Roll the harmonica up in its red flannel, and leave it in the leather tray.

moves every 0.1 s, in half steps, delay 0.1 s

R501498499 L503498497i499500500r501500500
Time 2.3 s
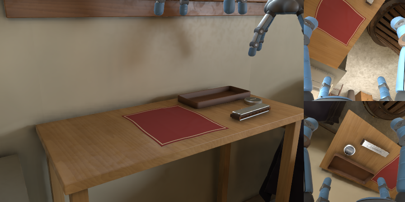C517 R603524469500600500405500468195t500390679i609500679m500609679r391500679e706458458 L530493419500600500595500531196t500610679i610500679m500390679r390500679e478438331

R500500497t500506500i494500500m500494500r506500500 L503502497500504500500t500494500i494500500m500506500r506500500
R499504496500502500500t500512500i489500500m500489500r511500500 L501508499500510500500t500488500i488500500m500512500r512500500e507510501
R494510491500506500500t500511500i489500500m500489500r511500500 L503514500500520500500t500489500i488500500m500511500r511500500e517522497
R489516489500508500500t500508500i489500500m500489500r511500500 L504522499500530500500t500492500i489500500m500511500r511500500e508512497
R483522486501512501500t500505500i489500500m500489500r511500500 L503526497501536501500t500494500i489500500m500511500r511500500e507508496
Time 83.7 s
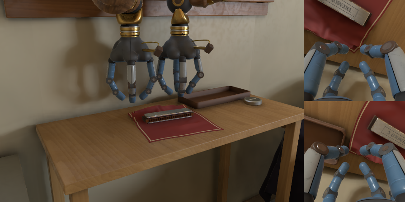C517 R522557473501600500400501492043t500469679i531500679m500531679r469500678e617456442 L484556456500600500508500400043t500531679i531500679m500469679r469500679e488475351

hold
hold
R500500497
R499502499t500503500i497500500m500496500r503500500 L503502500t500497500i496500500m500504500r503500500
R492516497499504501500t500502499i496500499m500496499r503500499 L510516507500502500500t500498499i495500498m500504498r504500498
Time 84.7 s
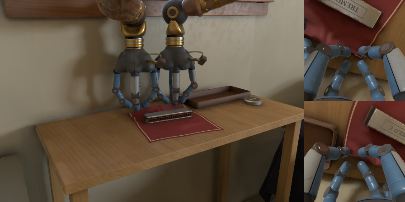C517 R516568472499600499400499498028t500475677i524500676m500523676r475500676e604453437 L487568460501600500503500400026t500524676i521500675m500479675r479500675e490476358

R503506497t500504498i492500497m500493497r507500497 L506506497503500500500t500502504i504500505m500496505r495500505
R504502493500500503500t500496502i498500502m500498502r501500502 L507500496501500499500t500500503i504500505m500496505r495500505
R503502492500500503500i496500502r505500502 L509502494501500499500t500498502i499500502m500502501r501500502
R501500490500500503500i501500503m500501503r499500503 L509502494503500497500t500497501i497500501m500505500r502501501
R501502490499500504500i497500501m500497501r503501501 L509504494501500496500t500496501i497500501m500505500r503501501
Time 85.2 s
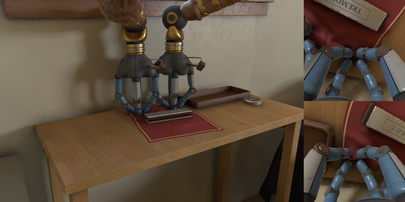C517 R516569472497600499400497498026t500475677i521500678m500521678r478499678e605453436 L488569460502600501503501400021t500520678i518500678m500479679r480499678e491476357

R504504490499500504500i496500500m500496500r504501500 L509504494t500496501i496500501m500505500r503501501
R503504489i495500500m500495500 L509504494500500497500t500496501i496501501m500505500r503500501
R503504489499500504500i495500500m500495500r505500500 L509504494501500496500t500496500i495501500m500505500r504500501
R503504489i495500500m500495500r504500500 L509506492t500495500i495501500m500505500r504500501
R503504489499500504500i495500500m500495500r504500500 L507506493500500497500t500495500i495501500m500506499r499501500
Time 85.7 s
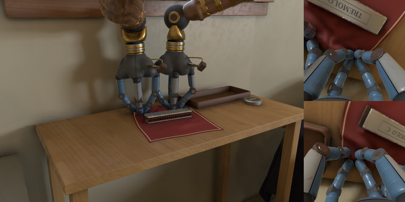C517 R516569470494600498400494498022t500474677i515500679m500515679r484500679e609456436 L490569459506600503503503400007t500512679i512499679m500486680r486499679e491477354

Ri495500500m501494500r505500500 L507506496t500495500i493501501m500507499
Ri494501500m501494499r505500500 Lt500499499i492501501m501509500
R504506496i493501500m502492500r506500500 Li492501499m501510500
R504506496i497501499m502491500r507501499 L503508497t500495498i493501498m502511498r502500499
R506502494i499502498m502489499r509501501 L503504494t500487494i486500491m502514490r510500495
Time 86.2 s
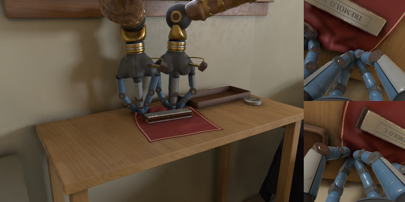C517 R515568469492600498400492498020t500472678i510498681m498512681r487499680e610456436 L490568458507600503503503400004t500513681i508500683m498490683r484500679e492477354

R507496490m502495496r510501499e507500507 L506498492t500481490i477499485m502522483r518499490
R510488487t500503499i491502496m501489494r511502495e514502509 L506486489t500479487i471499481m503527479r521499487
R510476484t500509496i483501491m499480489r517502487 L506474486
R511464480t500514493i475502485m499471483r521503482 L510466482t500481489i472501482
R513464479t500512494i473503483m499469482r524504480 L513464476
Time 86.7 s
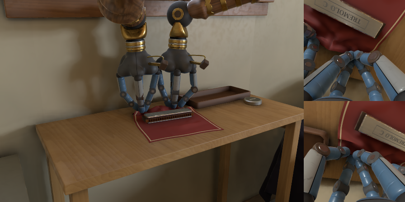C517 R516566468492600497400492499015t500475677i509497680m501510683r494496682e615458438 L491566457507600503503503400000t500509680i507498682m497490681r490501676e491477351

R511470477t500495504i497504501m501494498r504506500 L511470475
R510478482t500497505i495505502r506506500 L511478477
R507488487 L509488486
Rt500504501i496503498m501494497r504505497
Rt500506500i497503496m501495495r502504496 Li475502481
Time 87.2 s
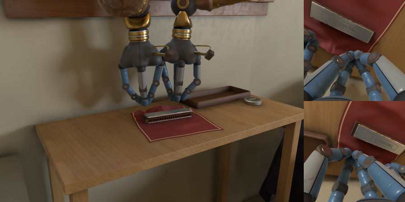C517 R519559463492600498400492498014t500477679i508497683m499511684r492496683e621461438 L494559451507600503503503400001t500510680i507498682m497489681r490501676e491476345

Rt500506499
Rt500506500
Rt500506500i499502498m501496497r501503498 Lt500484490i478502484m503524484r513499492
R503498500t500499499i509501498m501505496r490502499 L501498499t500489492i484501488m502518487r508499494
R503498503t500492499i515501499m501514499r486501499 L499498501t500505497i502500495m501500494r494498499
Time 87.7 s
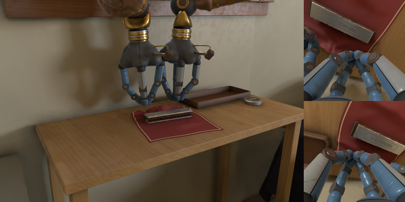C517 R519559463493600497400493498008t500485680i509499680m499513682r491499680e621461438 L494559451507600503503502400000t500509680i508498681m497490681r490501676e491476346

R503496506501500499500t500486501i519500500m501516499r479501502 L496496504500500503500t500518500i520500499m501482498r480498503
R503496511501500496500t500485500i518500500m500516499r483500500 L494496508499500504500t500521500i524500502m501476501r477498504
R504494516501500496500m500510499r489500499 L493494510499500504500t500518501i521500502m501480502
R503494517501500496500t500496499i506500500 L491494508499500504500
R503494517501500496500 L491494511499500504500t500503500i504501499m501497499r498501500
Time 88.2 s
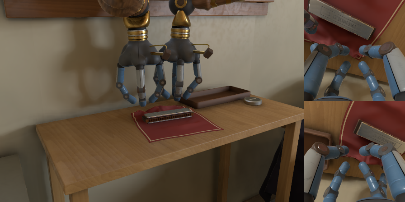C517 R519558466495600498400495498044t500468679i531500678m500531679r469500679e619459439 L491558454505600502503501400045t500532679i531498679m499468679r468499678e490476349

R504494516501500496500 L491494511499500504500m501500500
R506496514503500497500 L490496510499502504500i500501500
R504494516503500497500 L490496510500500506500t500499500i499501500m501501500r501501501
R504494513501500496500 L493494507
R503496508 L496494504500500503500
